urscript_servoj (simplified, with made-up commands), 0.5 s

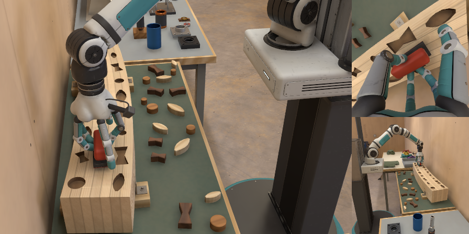R joints -26 46 76 0 58 26, 639 285 188, 0 0 -100, 100 0 0, 28, tips 0 -25 146, 89 -29 145, 11 17 145, -12 17 145, -89 -29 145. Torso joints 695. Base. Camera 580 1144 826, -13 -82 -56, -99 15 0
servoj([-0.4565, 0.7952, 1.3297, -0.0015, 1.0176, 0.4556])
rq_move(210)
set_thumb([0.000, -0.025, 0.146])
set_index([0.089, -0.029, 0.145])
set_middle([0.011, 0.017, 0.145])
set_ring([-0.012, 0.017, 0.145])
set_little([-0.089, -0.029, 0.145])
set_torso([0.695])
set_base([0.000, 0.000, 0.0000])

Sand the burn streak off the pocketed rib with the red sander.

servoj([-0.4555, 0.8058, 1.3301, 0.0022, 1.0059, 0.4527])
rq_move(234)
set_thumb([0.000, -0.001, 0.132])
set_middle([0.003, -0.002, 0.134])
set_ring([-0.004, -0.002, 0.135])
set_base([0.000, 0.000, -0.0001])
